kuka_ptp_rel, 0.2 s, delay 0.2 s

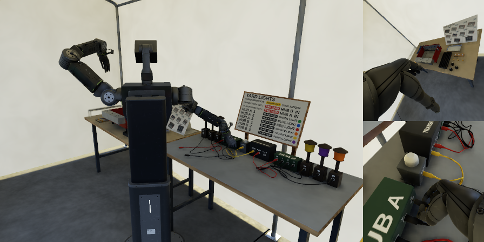R joints 70 7 121 77 -71 -34 67, 388 -612 861, 58 -19 -79, -77 -47 -44, 2, tips 13 29 90, 15 48 92, 5 37 53, -8 35 47, -18 35 42. L joints -8 131 35 97 116 -70 30, 480 306 1427, 0 0 -100, -100 0 0, 81, tips 13 10 103, 18 -89 104, 3 -90 105, -11 -90 102, -24 -88 86. Torso joints 853. Base. Camera -1325 -78 1570, 96 -8 -28, -8 -100 0

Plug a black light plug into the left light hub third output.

R: PTP_REL {A1 -0.11, A2 0.26, A3 -0.09, A4 -0.59, A5 -0.51, A6 0.00, A7 0.60}
R: GRIP(0.0)
